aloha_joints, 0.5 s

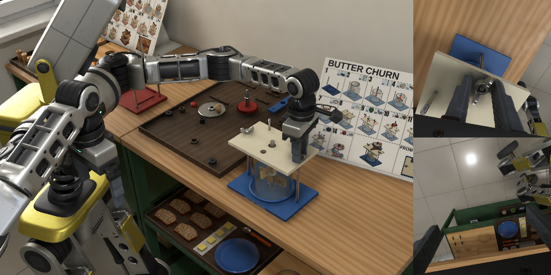R joints 118 57 -71 131 -49 109 -162, 250 -198 332, 0 0 -100, -91 41 0, 110. L joints 88 28 -76 62 82 -100 -161, 571 204 181, 0 0 -100, -24 -97 0, 26. Torso joints 442. Base. Camera 756 -806 970, -33 75 -58, 93 35 -7
[1.535, 0.484, -1.331, 1.082, 1.437, -1.751, -2.805, 0.24, 2.052, 0.997, -1.244, 2.282, -0.858, 1.910, -2.835, 1.00, 0.442, 0.000, 0.000, 0.000]

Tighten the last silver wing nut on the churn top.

[1.529, 0.482, -1.318, 1.081, 1.426, -1.757, -2.614, 0.44, 2.052, 0.997, -1.245, 2.282, -0.858, 1.910, -2.835, 1.00, 0.442, 0.000, 0.000, 0.000]
